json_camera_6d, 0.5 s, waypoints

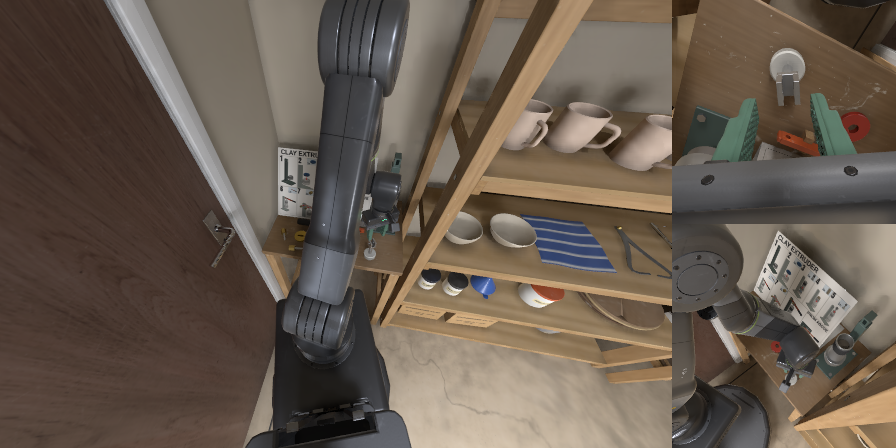R 142 36 795, 0 63 78, -94 27 -21, 42. Camera 794, 0 -63 -78
{"arm": {"position": [0.142, 0.036, 0.795], "rotation": [0.344, 0.728, -0.593, -0.939, 0.269, -0.215], "gripper": 0.042}}

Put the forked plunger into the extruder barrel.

{"arm": {"position": [0.137, 0.072, 0.844], "rotation": [0.336, 0.730, -0.596, -0.942, 0.262, -0.210], "gripper": 0.042}}
